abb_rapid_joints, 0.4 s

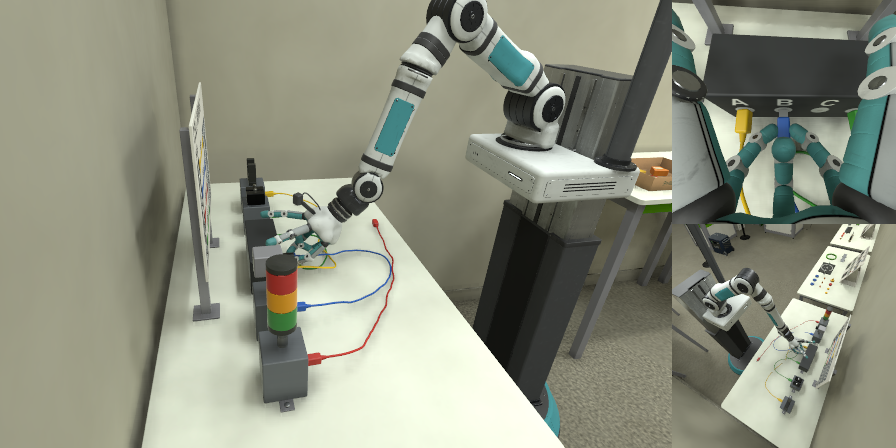R joints -11 50 109 26 -25 126, 707 77 54, 70 -6 -71, -58 -62 -53, 91, tips 0 -125 122, 111 -36 130, 9 10 145, 12 -17 93, -13 -5 145. Torso joints 795. Base. Camera 838 958 597, -23 -86 -46, -97 24 5
MoveAbsJ [-10.8,50.4,108.8,25.6,-25.4,126.3], vmax, fine, tool0;
g_MoveTo 90.5;
Set_thumb [0.0,-125.3,122.1];
Set_index [111.5,-36.5,129.7];
Set_middle [9.1,10.0,145.0];
Set_ring [12.1,-17.1,93.1];
Set_little [-12.9,-5.4,145.2];
Set_torso [794.9];
Set_base [0.0,0.0,0.0];

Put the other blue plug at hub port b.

MoveAbsJ [-10.6,50.6,107.9,25.9,-24.9,125.8], vmax, fine, tool0;
g_MoveTo 75.9;
Set_index [111.7,-36.6,129.5];
Set_middle [0.7,2.5,139.0];
Set_ring [11.8,-16.6,93.5];
Set_little [-2.2,0.3,138.6];
Set_base [-0.1,0.0,0.0];
